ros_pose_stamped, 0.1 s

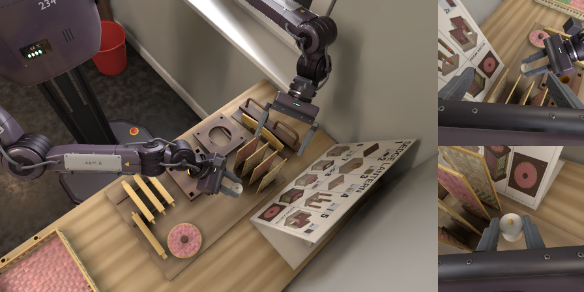R 624 207 87, 64 46 -62, 58 -81 0, 34. L 632 327 247, 33 -70 -64, -91 -42 0, 110. Base. Camera 786 -74 943, -31 34 -89, 64 76 7
right_pose: {position: {x: 0.6238, y: 0.2067, z: 0.0868}, orientation: {x: -0.857, y: -0.275, z: -0.416, w: 0.134}}
right_gripper: {position: 0.0341}
left_pose: {position: {x: 0.6319, y: 0.3274, z: 0.2475}, orientation: {x: 0.763, y: -0.486, z: 0.359, w: 0.229}}
left_gripper: {position: 0.1100}
base: {forward: 0.0000, left: 0.0000, turn_left: 0.000}

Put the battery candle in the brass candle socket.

right_pose: {position: {x: 0.5788, y: 0.1893, z: 0.1030}, orientation: {x: -0.874, y: -0.211, z: -0.426, w: 0.100}}
right_gripper: {position: 0.0000}
left_pose: {position: {x: 0.6318, y: 0.3276, z: 0.2475}, orientation: {x: 0.763, y: -0.486, z: 0.359, w: 0.229}}
base: {forward: -0.0001, left: 0.0000, turn_left: 0.000}
